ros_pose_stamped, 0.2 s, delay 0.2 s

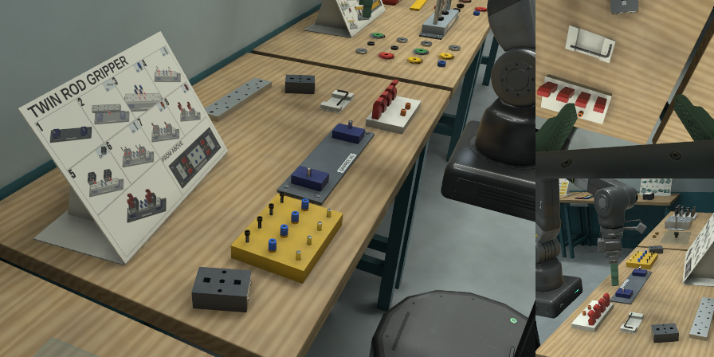R 493 -222 246, 0 0 -100, 41 -91 0, 110. Base. Camera 53 1173 616, 39 -75 -53, -88 -47 1
pose: {position: {x: 0.4933, y: -0.2219, z: 0.2464}, orientation: {x: 0.978, y: 0.209, z: -0.003, w: 0.001}}
gripper: {position: 0.1100}
base: {forward: 0.0000, left: 0.0000, turn_left: 0.000}

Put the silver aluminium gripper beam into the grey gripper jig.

pose: {position: {x: 0.5701, y: -0.1613, z: 0.1913}, orientation: {x: 0.930, y: 0.367, z: 0.002, w: 0.000}}
base: {forward: 0.0000, left: -0.0002, turn_left: 0.000}
